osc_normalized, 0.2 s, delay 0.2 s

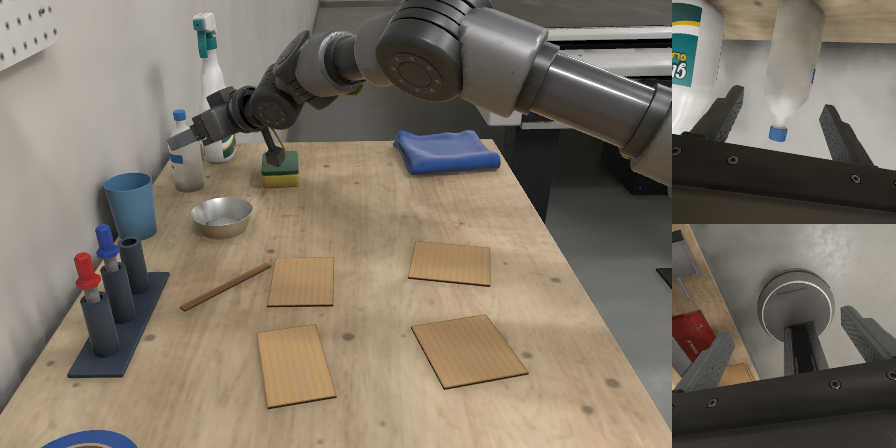R 380 0 183, 0 0 -100, 0 -100 0, 110. L 521 939 101, 48 76 -44, -85 53 0, 79. Camera -437 686 445, 88 2 -47, 1 -100 -2

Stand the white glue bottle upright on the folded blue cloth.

[0.000, 0.000, 0.000, 0.000, 0.000, 0.000, -1.00, 0.050, 0.075, -0.044, -0.004, 0.005, 0.003, -0.35]
